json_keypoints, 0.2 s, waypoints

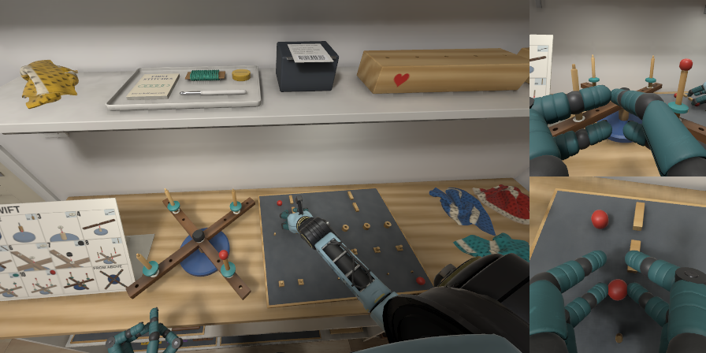R 506 -315 37, 72 -13 -68, -17 -98 0, 16, tips 19 -18 129, 19 15 128, -19 17 129, -19 -17 129. L 320 135 193, 89 -43 16, -43 -90 0, 0, tips 1 0 133, 19 -13 105, -19 -13 106, -19 13 105. Base. Head -24 46. Camera 125 -33 724, 64 -28 -72, -41 -91 0
{"right": {"points": [419.6, -299.5, 118.3, 509.4, -297.1, 36.7, 503.1, -332.8, 36.7], "thumb": [18.6, -17.8, 129.0], "index": [18.6, 14.6, 128.1], "middle": [-18.6, 16.7, 128.7], "ring": [-18.6, -17.0, 128.7]}, "left": {"points": [212.8, 185.6, 173.2, 315.4, 125.6, 192.6, 324.0, 143.6, 192.5], "thumb": [0.9, -0.5, 132.5], "index": [18.6, -12.7, 105.3], "middle": [-18.6, -12.7, 106.0], "ring": [-18.6, 12.7, 105.4]}, "base": [0.0, 0.0, 0.000], "head": [-0.420, 0.799]}

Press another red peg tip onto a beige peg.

{"right": {"points": [419.5, -299.5, 118.2, 510.5, -289.8, 36.5, 501.6, -340.0, 36.6], "thumb": [18.6, -23.6, 131.5], "index": [18.6, 23.6, 131.3], "middle": [-18.6, 24.9, 131.4], "ring": [-18.6, -24.1, 130.9]}, "left": {"points": [212.8, 185.7, 173.2, 315.2, 125.4, 192.6, 324.0, 143.8, 192.6], "thumb": [0.8, -0.5, 132.5], "index": [18.6, -12.8, 105.2], "ring": [-18.6, 13.1, 105.6]}}
